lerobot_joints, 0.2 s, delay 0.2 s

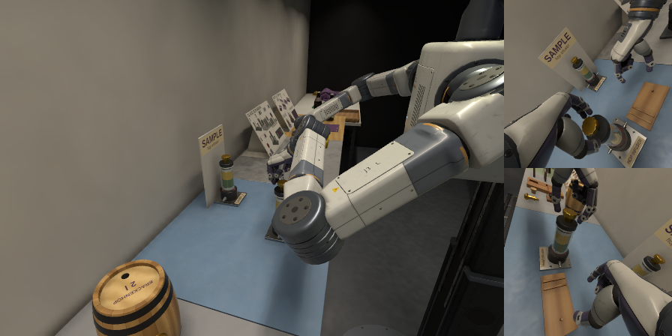R joints 63 63 -91 107 89 -34 -12, 470 -204 133, -13 12 -98, 64 77 1, 41, tips 15 8 125, 15 85 126, 6 43 74, -10 40 66, -21 39 60. L joints 53 25 -73 120 27 -85 58, 456 -16 204, 1 0 -100, -91 41 -1, 46, tips 15 -16 124, 24 -78 126, 6 -78 126, -10 -40 66, -21 -39 59. Torso joints 874. Base. Camera 283 722 608, 32 -85 -42, -94 -34 -4
{"right_j1.pos": 63.3, "right_j2.pos": 63.5, "right_j3.pos": -91.0, "right_j4.pos": 106.6, "right_j5.pos": 89.0, "right_j6.pos": -34.0, "right_j7.pos": -11.9, "right_grip.pos": 42, "right_thumb_x.pos": 15.4, "right_thumb_y.pos": 8.4, "right_thumb_z.pos": 124.6, "right_index_x.pos": 14.8, "right_index_y.pos": 85.1, "right_index_z.pos": 125.5, "right_middle_x.pos": 6.5, "right_middle_y.pos": 43.4, "right_middle_z.pos": 74.2, "right_ring_x.pos": -10.0, "right_ring_y.pos": 40.2, "right_ring_z.pos": 65.8, "right_little_x.pos": -21.2, "right_little_y.pos": 39.2, "right_little_z.pos": 59.6, "left_j1.pos": 52.5, "left_j2.pos": 25.0, "left_j3.pos": -73.5, "left_j4.pos": 119.6, "left_j5.pos": 27.4, "left_j6.pos": -85.3, "left_j7.pos": 58.2, "left_grip.pos": 48, "left_thumb_x.pos": 15.3, "left_thumb_y.pos": -16.5, "left_thumb_z.pos": 124.4, "left_index_x.pos": 23.7, "left_index_y.pos": -77.6, "left_index_z.pos": 125.7, "left_middle_x.pos": 6.3, "left_middle_y.pos": -78.0, "left_middle_z.pos": 125.9, "left_ring_x.pos": -9.8, "left_ring_y.pos": -40.0, "left_ring_z.pos": 66.1, "left_little_x.pos": -20.9, "left_little_y.pos": -38.9, "left_little_z.pos": 59.4, "t1.pos": 873.9, "forward.pos": 0.0, "left.pos": 0.0, "turn_left.pos": 0.0}

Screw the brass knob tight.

{"right_j1.pos": 63.3, "right_j2.pos": 63.5, "right_j3.pos": -91.0, "right_j4.pos": 106.6, "right_j5.pos": 89.0, "right_j6.pos": -34.0, "right_j7.pos": -12.0, "right_grip.pos": 42, "right_thumb_x.pos": 15.4, "right_thumb_y.pos": 8.2, "right_thumb_z.pos": 124.6, "right_index_x.pos": 14.8, "right_index_y.pos": 85.8, "right_index_z.pos": 125.5, "right_middle_x.pos": 6.5, "right_middle_y.pos": 43.4, "right_middle_z.pos": 74.3, "right_ring_x.pos": -9.9, "right_ring_y.pos": 40.3, "right_ring_z.pos": 65.6, "right_little_x.pos": -21.0, "right_little_y.pos": 39.2, "right_little_z.pos": 59.7, "left_j1.pos": 51.9, "left_j2.pos": 23.4, "left_j3.pos": -73.3, "left_j4.pos": 119.4, "left_j5.pos": 25.2, "left_j6.pos": -89.3, "left_j7.pos": 62.1, "left_grip.pos": 45, "left_thumb_x.pos": 15.3, "left_thumb_y.pos": -20.5, "left_thumb_z.pos": 124.4, "left_index_x.pos": 23.7, "left_index_y.pos": -73.0, "left_index_z.pos": 125.7, "left_middle_x.pos": 6.3, "left_middle_y.pos": -73.5, "left_middle_z.pos": 125.8, "left_ring_x.pos": -9.8, "left_ring_y.pos": -40.1, "left_ring_z.pos": 66.0, "left_little_x.pos": -20.6, "left_little_y.pos": -38.9, "left_little_z.pos": 59.4, "t1.pos": 874.0, "forward.pos": 0.0, "left.pos": 0.2, "turn_left.pos": 0.0}
